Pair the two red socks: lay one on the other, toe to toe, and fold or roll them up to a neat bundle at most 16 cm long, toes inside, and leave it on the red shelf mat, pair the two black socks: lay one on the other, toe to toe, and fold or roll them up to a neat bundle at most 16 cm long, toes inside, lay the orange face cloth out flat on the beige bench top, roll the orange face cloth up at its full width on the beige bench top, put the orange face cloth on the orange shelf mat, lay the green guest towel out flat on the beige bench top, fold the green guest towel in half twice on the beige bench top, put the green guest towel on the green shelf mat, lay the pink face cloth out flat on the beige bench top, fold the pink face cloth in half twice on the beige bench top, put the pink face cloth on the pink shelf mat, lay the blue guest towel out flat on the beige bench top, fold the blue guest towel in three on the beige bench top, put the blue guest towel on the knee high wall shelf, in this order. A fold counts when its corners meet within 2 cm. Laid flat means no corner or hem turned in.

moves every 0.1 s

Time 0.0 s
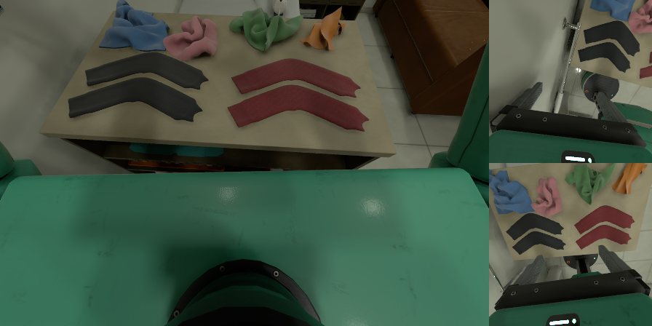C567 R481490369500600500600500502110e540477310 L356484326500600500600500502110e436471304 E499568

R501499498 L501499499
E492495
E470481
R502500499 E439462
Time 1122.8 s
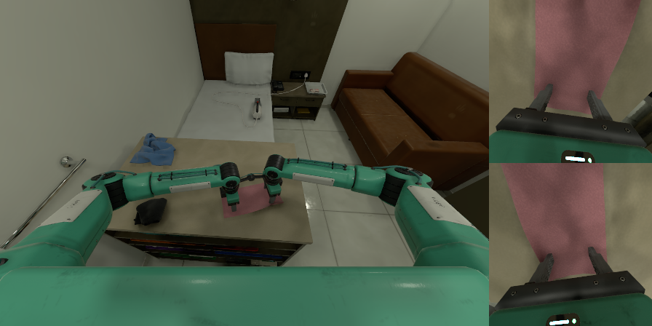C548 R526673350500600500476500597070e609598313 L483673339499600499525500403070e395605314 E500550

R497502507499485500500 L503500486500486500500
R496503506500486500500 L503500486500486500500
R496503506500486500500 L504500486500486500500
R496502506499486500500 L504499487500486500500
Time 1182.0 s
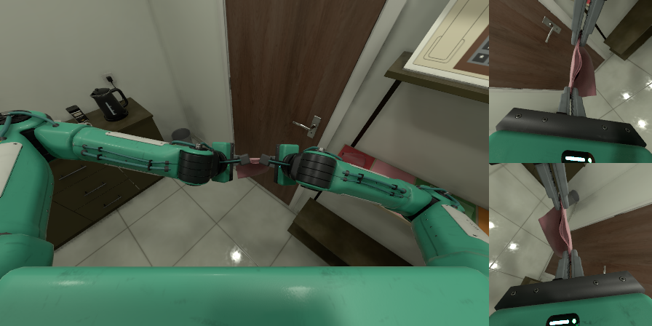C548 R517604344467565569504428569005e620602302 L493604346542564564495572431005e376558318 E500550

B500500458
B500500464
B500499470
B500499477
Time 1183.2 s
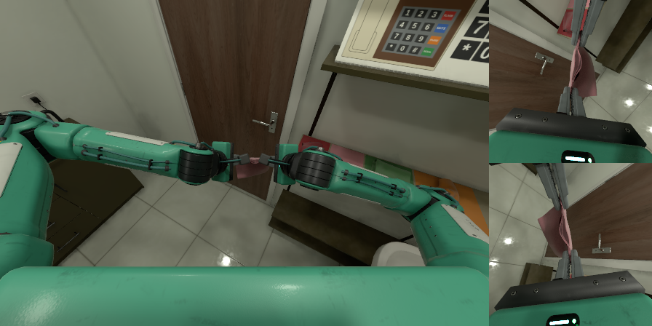C548 R518604345468565569504428569005e620602301 L493605347542564564495572431004e376558317 E500550

B532487436
B534485429
B536484426
B536484424
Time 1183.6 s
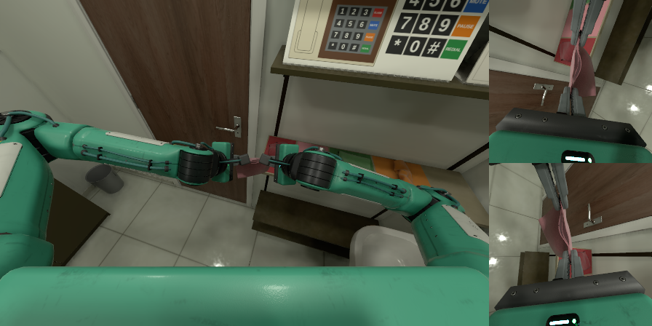C548 R518604345467565569504428569005e619602300 L493605346542564564495572431004e375558315 E500550

B536484424
B535485428
B533486433
B529488441
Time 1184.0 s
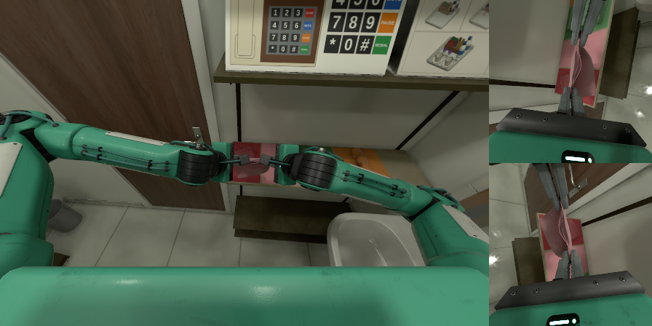C548 R517604344467565569504428570005e619602300 L493605346542564564495572431004e375557315 E500550

B524490450
B518492462
B512495474
R498498497500501500500 B506498487
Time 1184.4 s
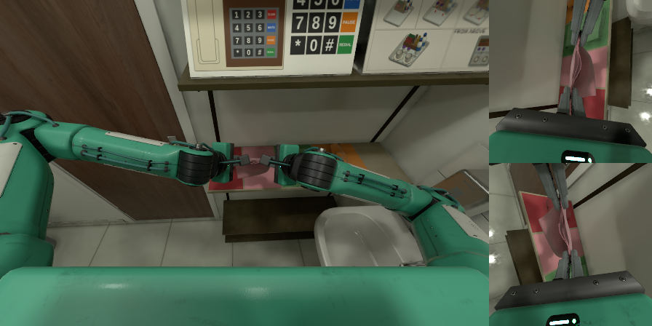C548 R517604344467565569505428570005e621602298 L493604345542564564495572431004e378557320 E500550

hold
hold
hold
hold
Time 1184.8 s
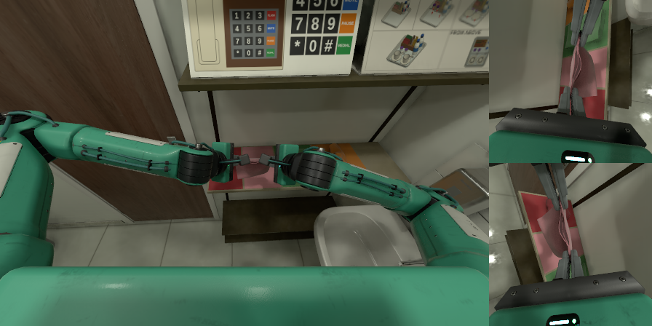C548 R517604345468565569505428570005e621602300 L493604346542564564495572431004e379558321 E500550

hold
hold
hold
hold
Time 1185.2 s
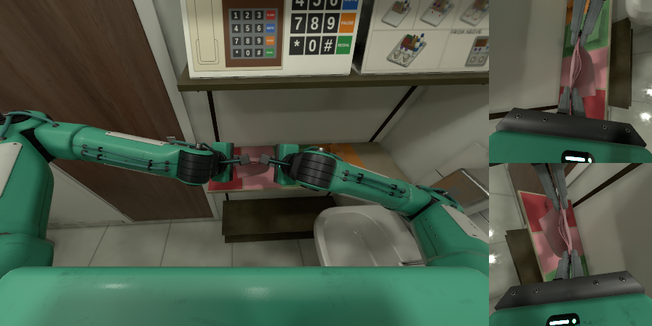C548 R517604345467565569505428570005e621602299 L493605346542564564495572431004e378558320 E500550

hold
hold
hold
hold
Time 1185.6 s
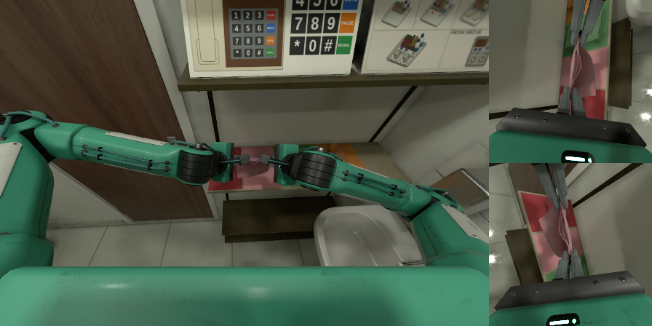C548 R517604345467565569505428570005e621602299 L493604346542564564495572431004e378558320 E500550

hold
hold
hold
R503501515502498500500 L503502514501498500500
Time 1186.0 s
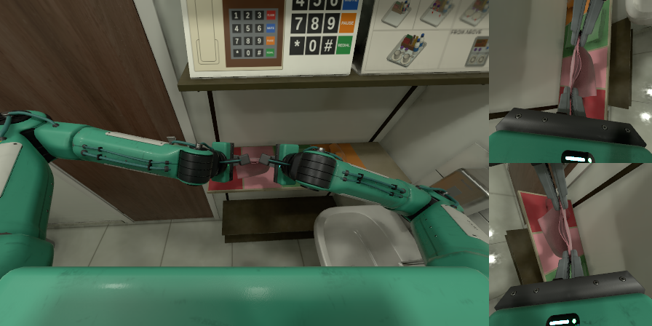C548 R517604345467564569505428569005e621602300 L493605347542564564495572431004e378558321 E500550

R507504531503496500500 L506504528503496500500
R509505537503495500500 L509505535503495500500
R510505537503494501500 L509505535503495500500
R509504536504494501500 L507504534503495500500e515503508
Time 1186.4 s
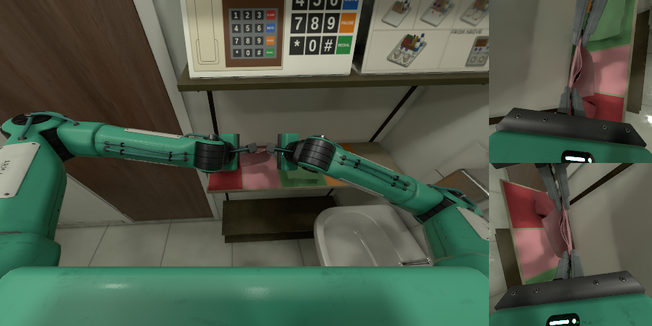C548 R521607361462562569499425566005e626599296 L496607362537561570500575434004e383560323 E500550

R509504535504495500500 L506504532504495500500e515502508
R507505532504497500500 L506506530504497500500
R506508530504499500500 L505508528503499500500
R505508530504500500500 L505507527503500500500
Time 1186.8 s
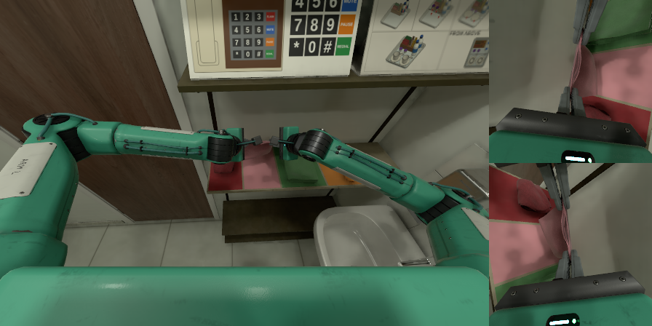C548 R524610376459558571497422562005e628598295 L499611376534558574503578437004e389563326 E500550

R505508529503500500500 L505508527504500500500
R505508529503500501500 L506509526504500500500
R505510527503500501500 L505510523503500501500
R503520516 L502519514e509511503
